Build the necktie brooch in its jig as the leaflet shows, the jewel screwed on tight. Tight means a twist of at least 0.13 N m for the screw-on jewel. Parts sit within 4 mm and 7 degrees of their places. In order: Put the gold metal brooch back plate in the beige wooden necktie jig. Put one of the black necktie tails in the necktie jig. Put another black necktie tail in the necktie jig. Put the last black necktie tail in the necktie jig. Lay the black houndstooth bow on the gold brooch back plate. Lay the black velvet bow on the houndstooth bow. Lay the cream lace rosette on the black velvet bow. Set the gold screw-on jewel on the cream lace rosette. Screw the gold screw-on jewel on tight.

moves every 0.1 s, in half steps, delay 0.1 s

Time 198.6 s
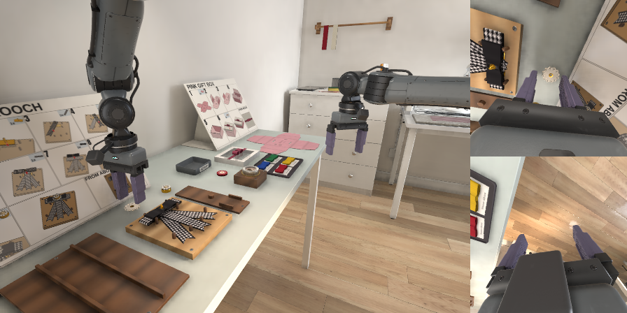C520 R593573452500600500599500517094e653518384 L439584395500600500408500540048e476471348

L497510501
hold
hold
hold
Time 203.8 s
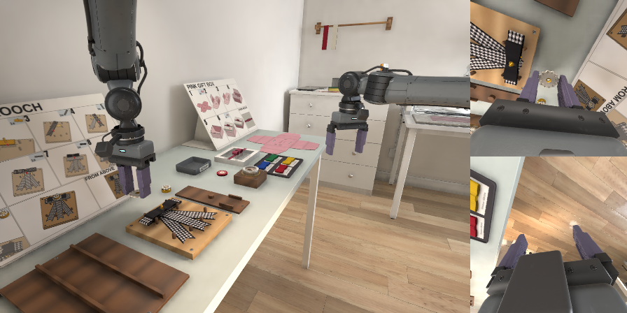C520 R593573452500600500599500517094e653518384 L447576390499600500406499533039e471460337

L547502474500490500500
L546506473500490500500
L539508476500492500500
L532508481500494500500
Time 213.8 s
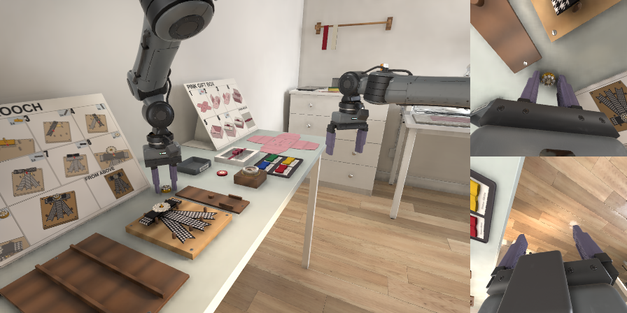C520 R593573452500600500599500517094e653518384 L455588418500600500407499463036e483480361

hold
hold
L500500500500500500494
hold
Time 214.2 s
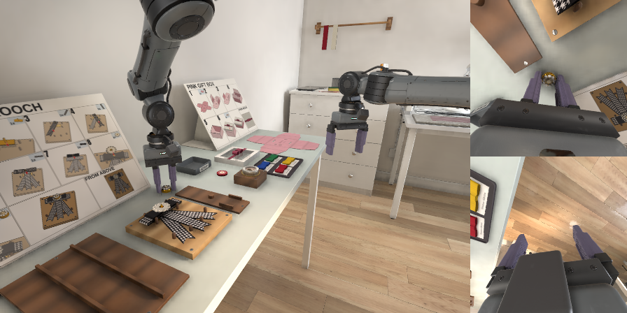C520 R593573452500600500599500517094e653518384 L455588418500600500407499463026e483480361

L500500500500500500494
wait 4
L500492500
L500484500
L500474500
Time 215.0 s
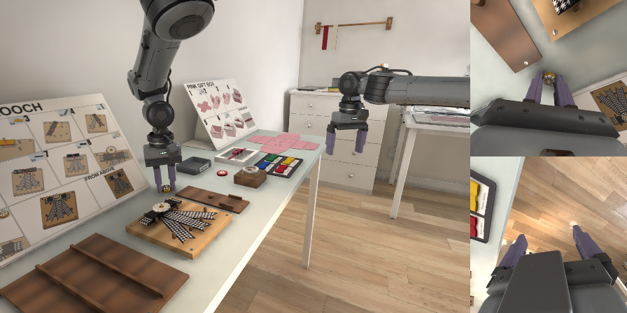C520 R593573452500600500599500517094e653518384 L455586418499600500407499463026e482479361

L502468497501498498500
L503466488501492498500
L506468478500488500500
L505474468498484499500e480472463
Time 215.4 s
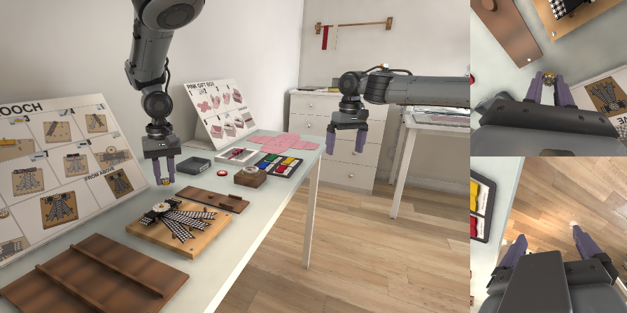C520 R593573452500600500599500517094e653518384 L456579415499600500409500458026e478475354

L503482460498482499500
L505488456500480500500
L507492456500480500500
L508494458501480498500
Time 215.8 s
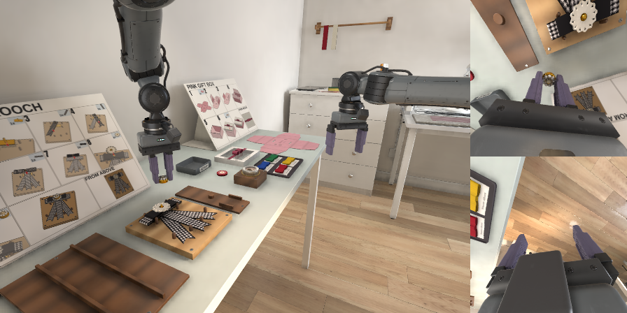C520 R593573452500600500599500517094e653518384 L456576407499600500415499447026e475469345

L508496458501478498500
L509498457500478500500
L510500455500480500500
L511502458500480500500
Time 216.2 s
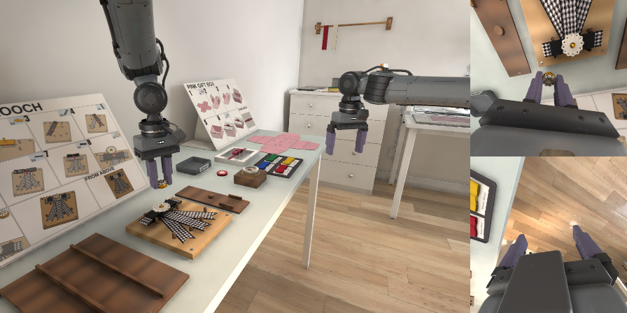C520 R593573452500600500599500517094e653518384 L458575398500600500425499434026e472464337

L511502460500480500500
L513502461500480500500
L511502460501480498500
L509504464501482498500
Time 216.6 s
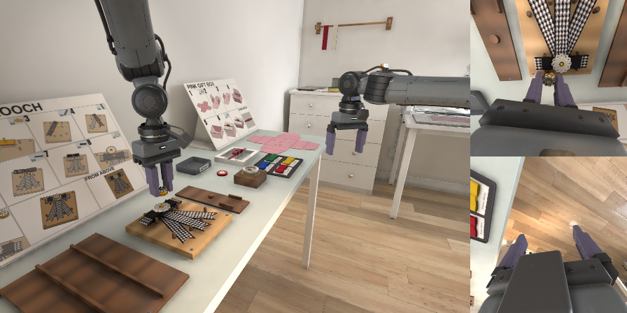C520 R593573452500600500599500517094e653518384 L461576389500600500436500423026e471458332

L506506469500484500500
L506508478500488500500
L504506486
L501504494500498500500
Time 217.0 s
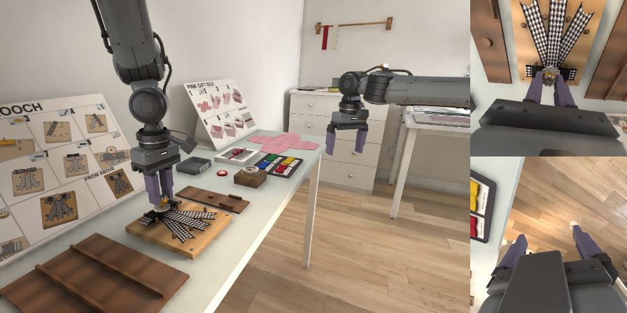C520 R593573452500600500599500517094e653518384 L462577383500600500445500417026e471455330

hold
hold
hold
hold
L497500501
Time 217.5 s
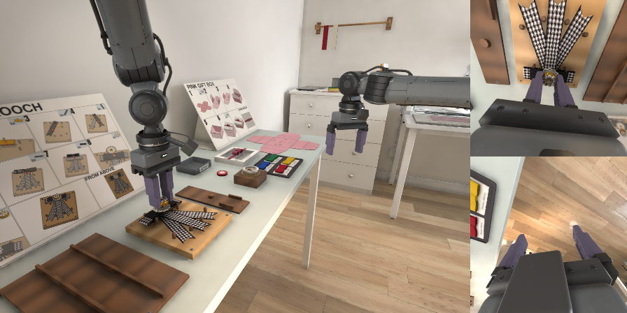C520 R593573452500600500599500517094e653518384 L462577382500600500445500417026e471455330

L495502501
L495502501
hold
hold
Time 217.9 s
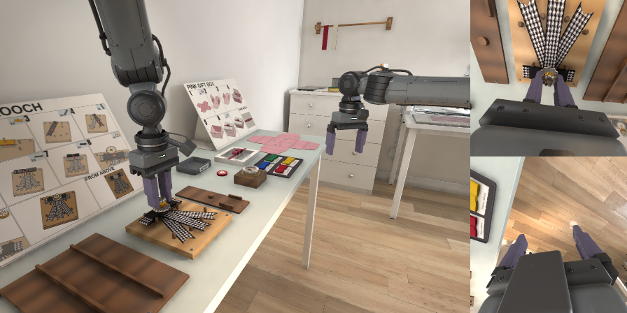C520 R593573452500600500599500517094e653518384 L461578382500600500445500417026e471455330

hold
hold
hold
hold
hold
hold
hold
L502500501
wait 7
L499502497
hold
hold
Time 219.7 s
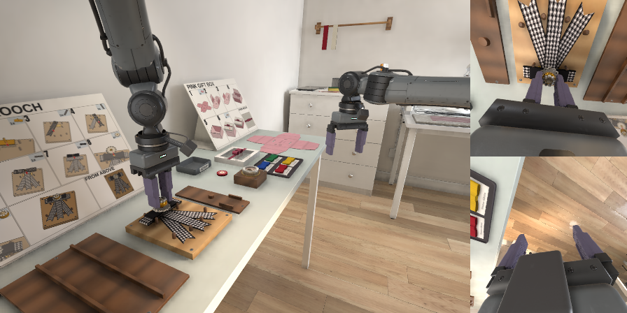C520 R593573452500600500599500517094e653518384 L462578382500600500445500417026e471456330

L500502500
hold
hold
L501502498
hold
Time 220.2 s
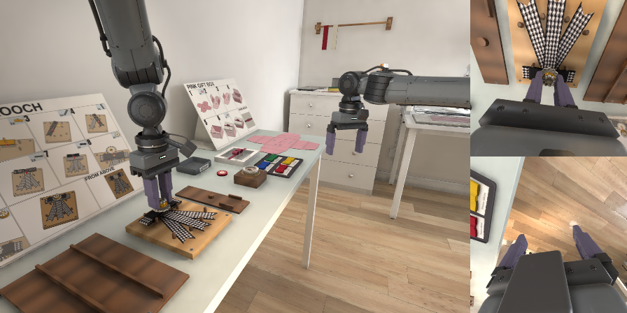C520 R593573452500600500599500517094e653518384 L461578382500600500445500417026e471456330

L501502498
hold
L500502500
hold
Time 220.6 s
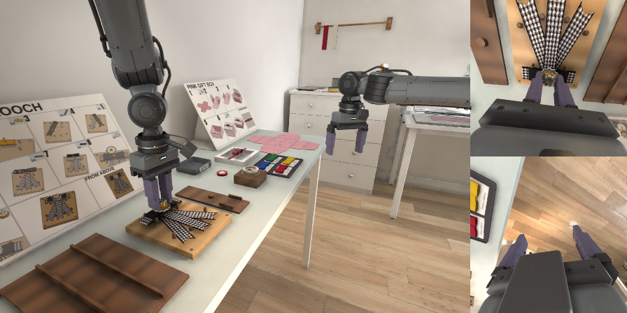C520 R593573452500600500599500517094e653518384 L462579382500600500445500417026e471456330

L500502500
hold
hold
L500500500
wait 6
L500502500
hold
hold
L500502500500506500500
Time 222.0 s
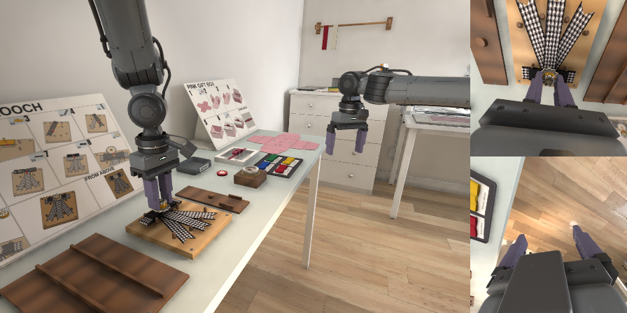C520 R593573452500600500599500517094e653518384 L462579382500600500445500417026e471456330

L500502500500518500500
L500502500500532500500
L500502500500544500500
L500502500500556500500
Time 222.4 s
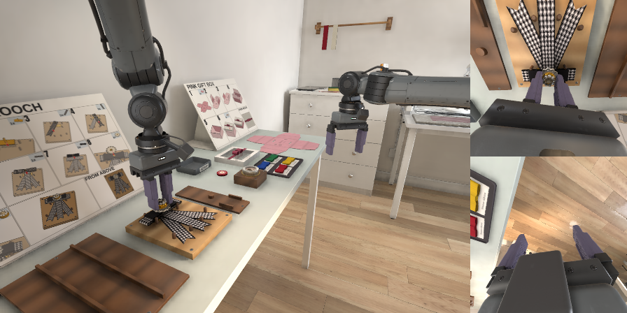C520 R593573452500600500599500517094e653518384 L462579382500600500428500431026e471456331

L500502500500568500500
L500502500500576500500
L500502500500580500500
L501502498500582500500
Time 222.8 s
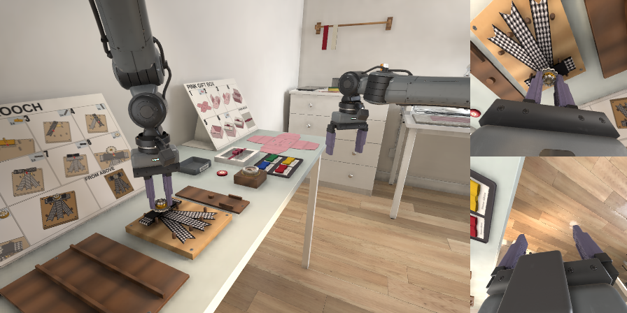C520 R593573452500600500599500517094e653518384 L462579382500600500402500478026e471456331

L501502498500584500500
L501502498500584500500
L500502500500582500500
L500502500500582500500
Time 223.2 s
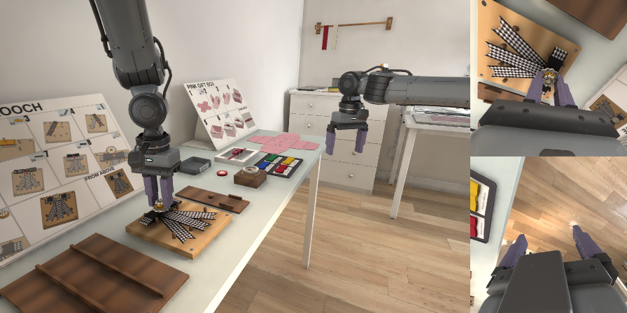C520 R593573452500600500599500517094e653518384 L462579382500600500408500540026e471456331

L501502498500584500500
L501502498500584500500
L501502498500582500500
L501502498498582499500
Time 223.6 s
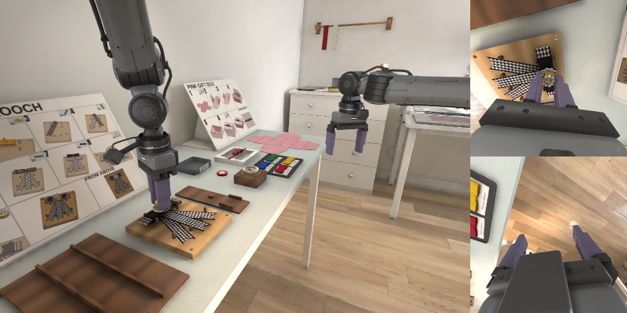C520 R593573452500600500599500517094e653518384 L462579382500600500450500586026e471455331

L498502499498582499500
L498502499500580500500
L501502498500576500500
L501502498500572500500
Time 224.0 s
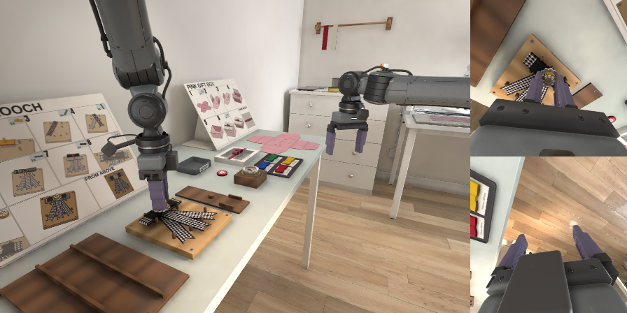C520 R593573452500600500599500517094e653518384 L462579382500600500508500600026e471455331

L501502498500568500500
L500502500500558500500
L500502500500546500500
L500502500500532500500
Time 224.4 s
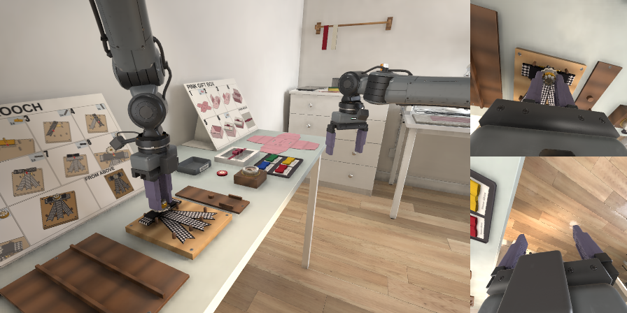C520 R593573452500600500599500517094e653518384 L462579382500600500550500587026e471455331

hold
hold
hold
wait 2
L502502501500506500500
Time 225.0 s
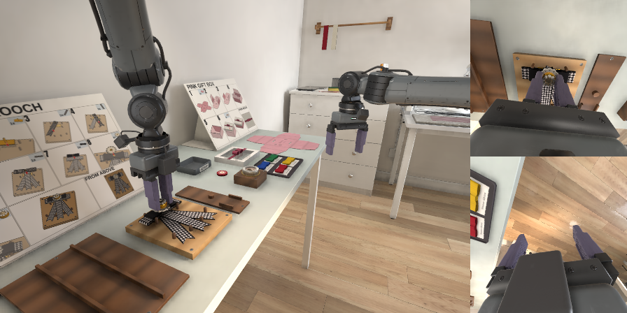C520 R593573452500600500599500517094e653518384 L462579382500600500555500583026e471455331

L502502501500516500500
L502502501500530500500
L502502501500544500500
L502502501500556500500
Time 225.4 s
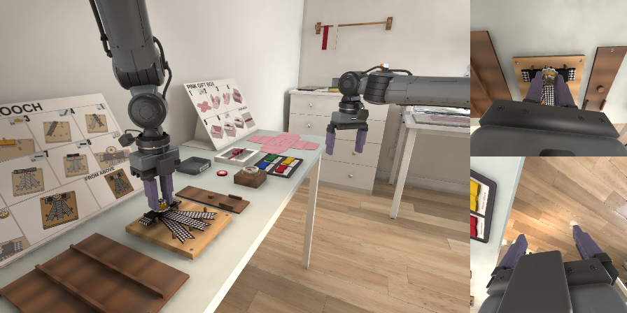C520 R593573452500600500599500517094e653518384 L462579382500600500572500569026e471455331

L501502503500566500500
L501504503500574500500
L501502503500578500500
L501502503500580500500
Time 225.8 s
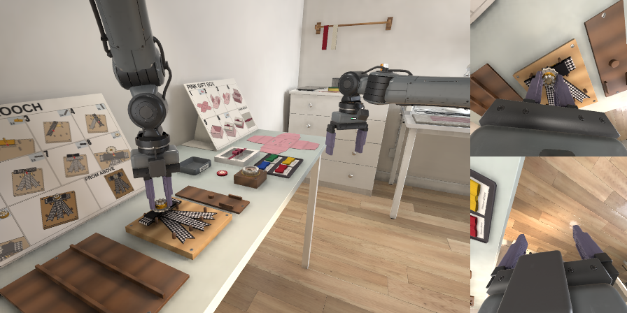C520 R593573452500600500599500517094e653518384 L462579382500600500598500521026e471455332

L501502503500582500500
L502502501500582500500
L501502503500578500500
L501504503501570498500
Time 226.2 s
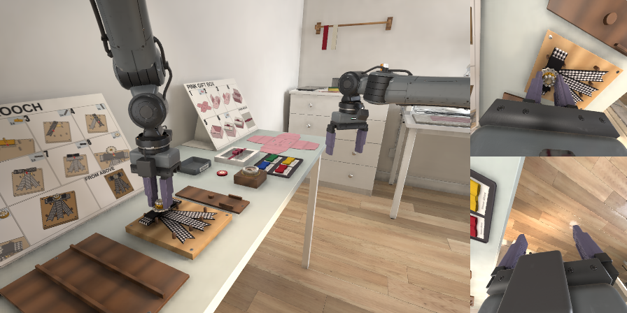C520 R593573452500600500599500517094e653518384 L462579382500600499592500461026e470455332

L502502501501560498500
L502502501500550500500
L502502501500540500500
L502502501500528500500
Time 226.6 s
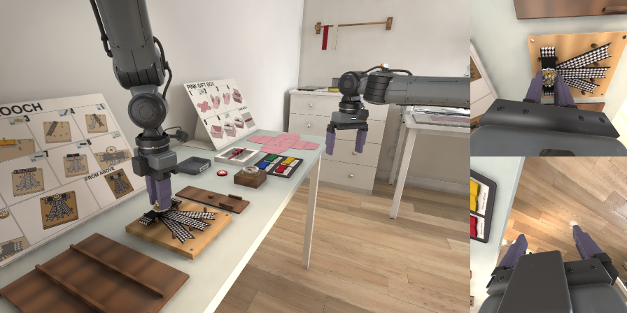C520 R593573452500600500599500517094e653518384 L462579382500600500568500427026e470455332

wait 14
L500500500500500500515
hold
hold
hold
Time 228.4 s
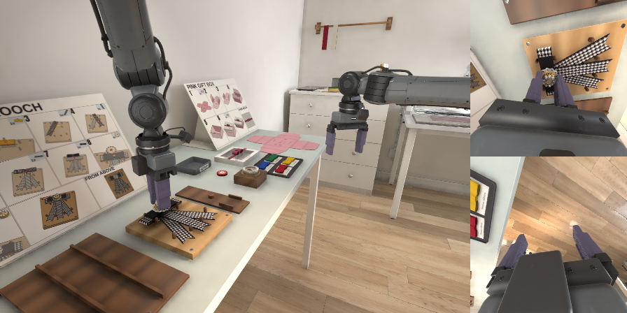C520 R593573452500600500599500517094e653518384 L462579382499600500566500425026e470455332

hold
hold
hold
hold
L500500500500478500500
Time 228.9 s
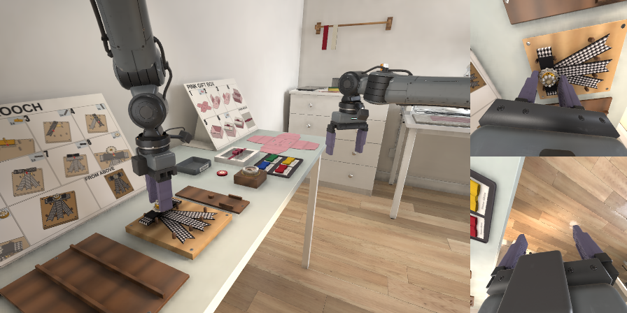C520 R593573452500600500599500517094e653518384 L462579382499600500568500426041e470455332

L500500500500430500500
L500500500500394500500
L500500500500384500500
L500500500500382500500
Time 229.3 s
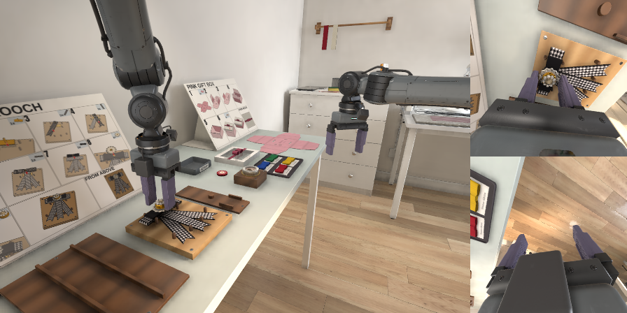C520 R593573452500600500599500517094e653518384 L462579382500600499599500483041e471455332

L502500501500382500500
L501500498500382500500
L500500500499382502500
L500500500499382502500
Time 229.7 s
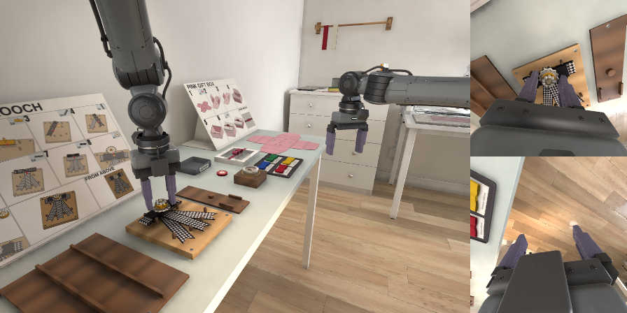C520 R593573452500600500599500517094e653518384 L462579382500600499566501575041e471456331

L500500500500382500500
L499500497500382500500
L500500500500382500500
L500500500500382500500
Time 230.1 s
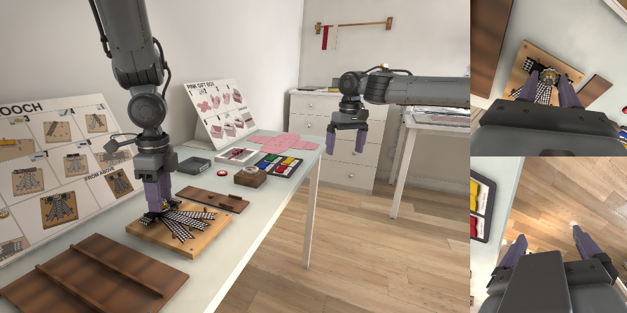C520 R593573452500600500599500517094e653518384 L462579382501600500483500599041e471456331

L499500502500382500500
L500500500500404500500
L500500500500450500500
hold
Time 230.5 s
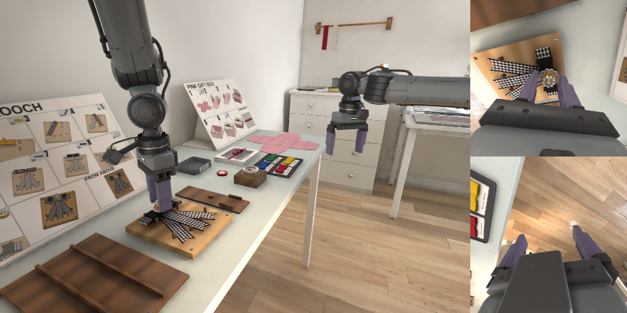C520 R593573452500600500599500517094e653518384 L462579382501600500434500575041e471456330

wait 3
L500500500500500500495
hold
L500500500500500500495
hold
hold
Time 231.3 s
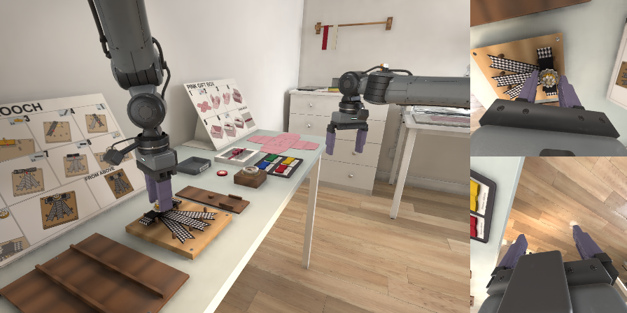C520 R593573452500600500599500517094e653518384 L462579382501600500434500575036e471456330

L500500500500500500495
hold
L500500500500500500495
L500500500500500500495
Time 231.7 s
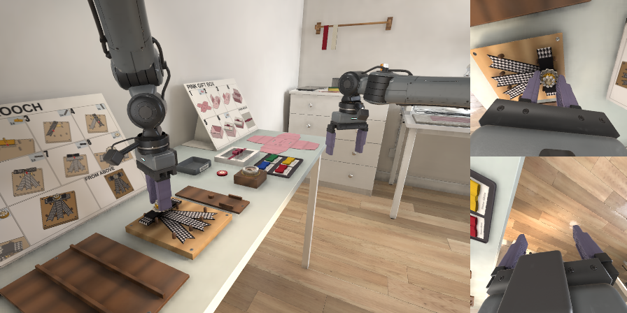C520 R593573452500600500599500517094e653518384 L462579382501600500434500575031e471456330

L500500500500500500495
L500500500500500500495
L500500500500500500495
hold
L500500500500500500495
L500500500500500500504
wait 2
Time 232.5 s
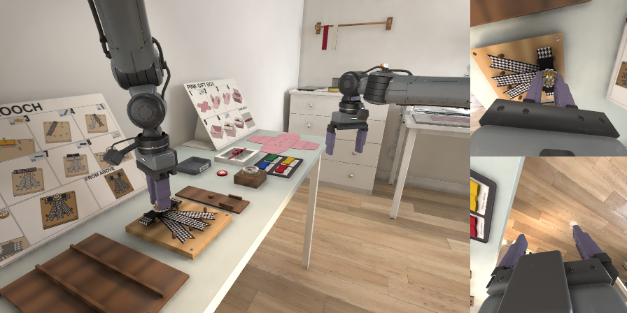C520 R593573452500600500599500517094e653518384 L462579382501600500434500575026e471456330

hold
L500500500500506500500
L500500500500518500500
L500500500500528500500
L500500500500530500500
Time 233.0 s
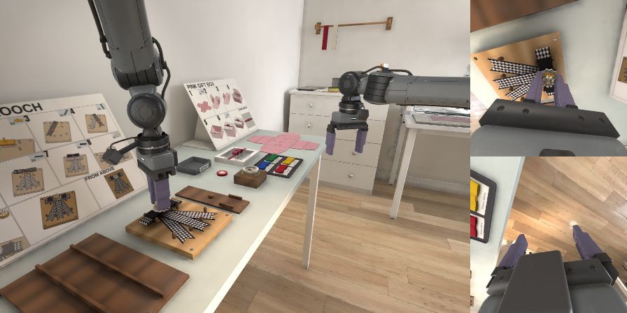C520 R593573452500600500599500517094e653518384 L462579382501600500446500584026e471456331

L500500500500530500500
L500500500500530500500
L500500500500532500500
L500500500500532500500
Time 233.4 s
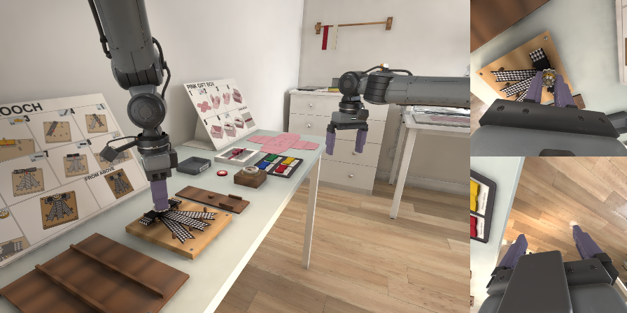C520 R593573452500600500599500517094e653518384 L462579382501600500464500593026e471456331

L500500500500530500500
L500500500500530500500
L500500500500530500500
L500500500500530500500
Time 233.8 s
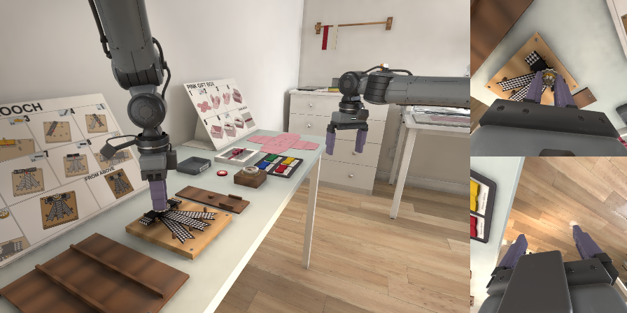C520 R593573452500600500599500517094e653518384 L462579382501600500487500599026e471456331

L500500500500530500500
L500500500500530500500
L500500500500530500500
L500500500500530500500
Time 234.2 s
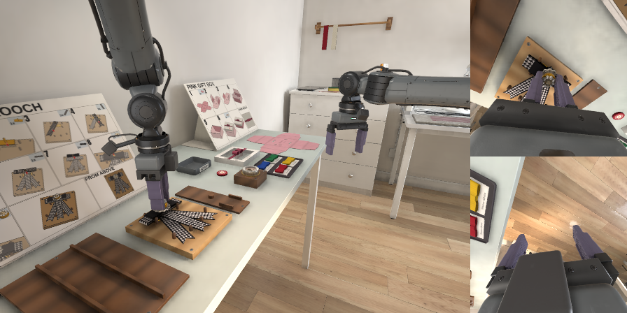C520 R593573452500600500599500517094e653518384 L462579382500600499510500600026e471456331

L500500500500530500500
L500500500500530500500
L500500500500524500500
L500500500500512500500
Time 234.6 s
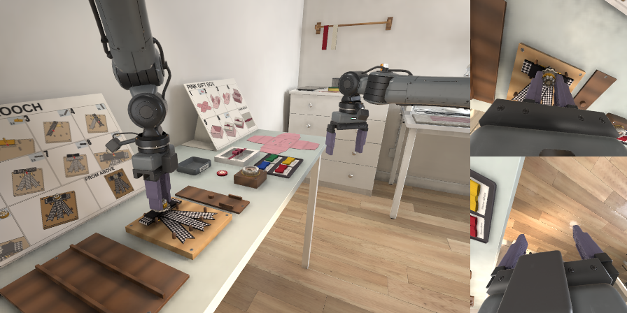C520 R593573452500600500599500517094e653518384 L462579382500600499531501595026e471456331

hold
hold
L500500500500514500500
L500500500500544500500
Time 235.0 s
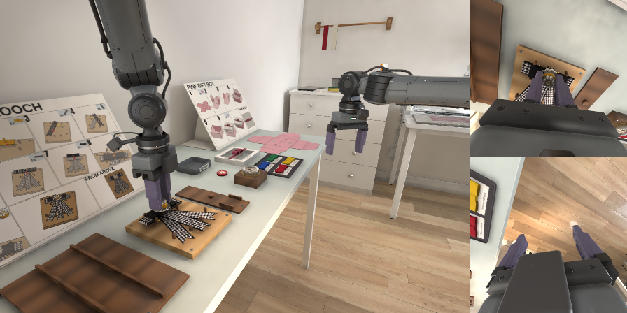C520 R593573452500600500599500517094e653518384 L462579382500600499536501593026e471456331

L500500500500566500500
L500500500500572500500
L500500500500572500500
L500500500500572500500
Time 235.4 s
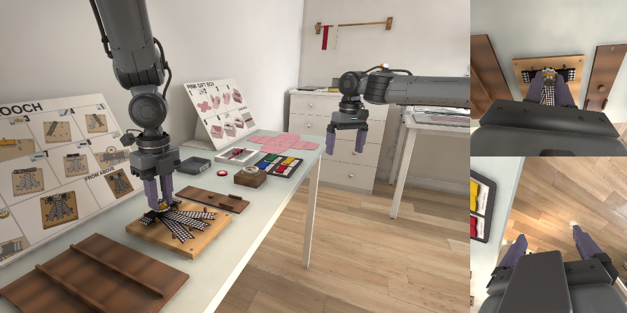C520 R593573452500600500599500517094e653518384 L462579382500600499582501557026e471456331

L502500501500572500500
L503500499500574500500
L501500498501574498500
L501500498499574497500
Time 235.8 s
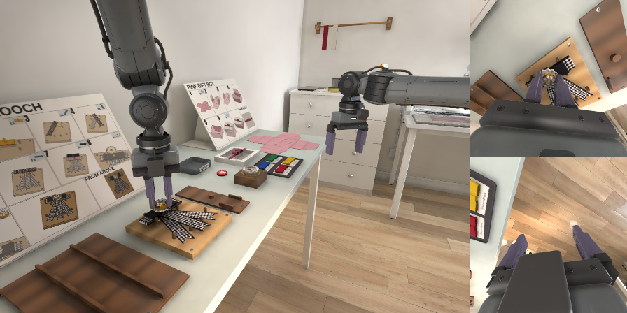C520 R593573452500600500599500517094e653518384 L462579382500600500600500505026e471456331

L502500501498572499500
L502500501500572500500
L503502499500574500500
L501500498500574500500
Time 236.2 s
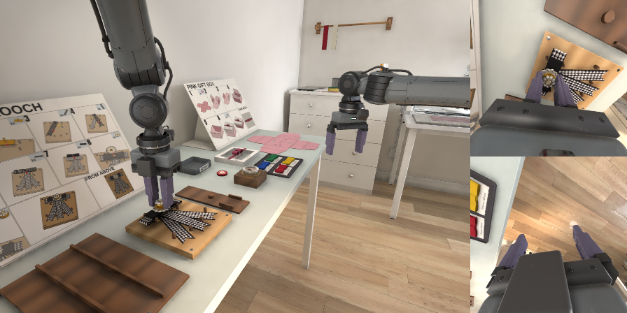C520 R593573452500600500599500517094e653518384 L462579382499600499591500458026e471456332

L501500498500574500500
L500500500500558500500
L500500500500530500500
hold
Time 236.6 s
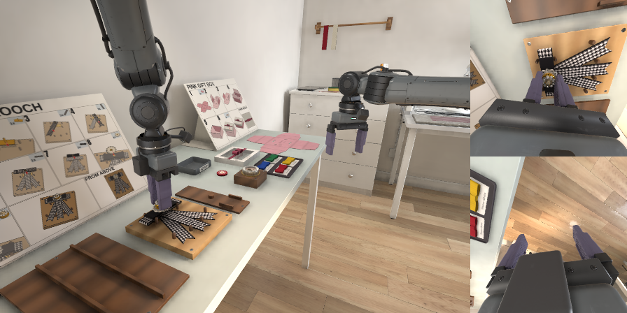C520 R593573452500600500599500517094e653518384 L462579382499600500566501425026e471455331

hold
L500500500500500500515
hold
hold
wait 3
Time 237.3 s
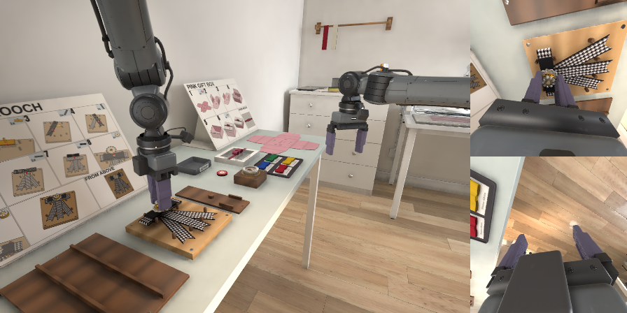C520 R593573452500600500599500517094e653518384 L462579382499600500566501425041e471455331

hold
hold
L500500500500478500500
L500500500500430500500
L498500499500394500500
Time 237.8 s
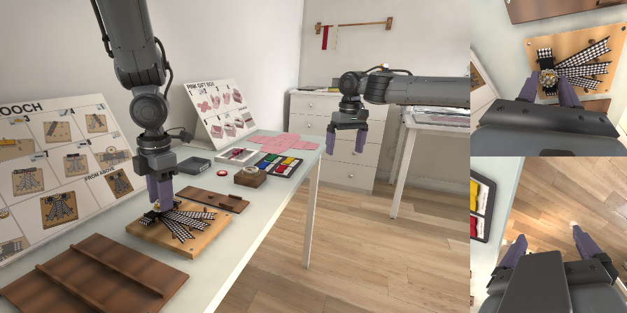C520 R593573452500600500599500517094e653518384 L462579382499600500576501435041e471455331

L500500500500384500500
L501500498500382500500
L501500498500382500500
L499500497500382500500
